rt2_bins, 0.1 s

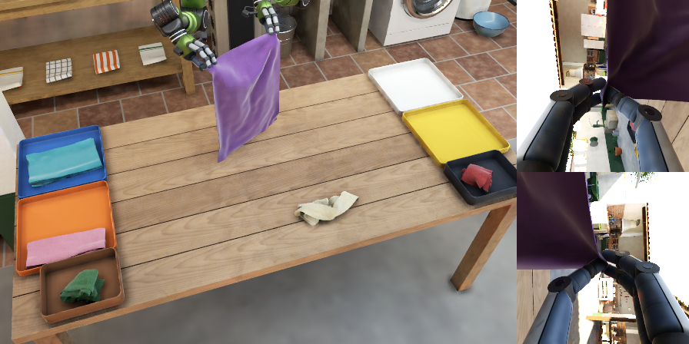R 587 -298 470, 89 44 -11, 10 5 99, 0, tips 0 -5 146, 12 7 147, -12 7 147. L 470 -38 468, 99 -6 -12, -12 1 -99, 0, tips 0 8 146, 12 -4 147, -12 -5 147. Base. Camera 1872 -564 1393, -64 21 -74, 32 95 0

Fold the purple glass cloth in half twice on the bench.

0 128 128 128 128 128 128 255 128 128 128 128 128 128 128 128 128 128 128 128 128 128 128 255 128 128 128 128 128 128 128 128 128 128 128 128
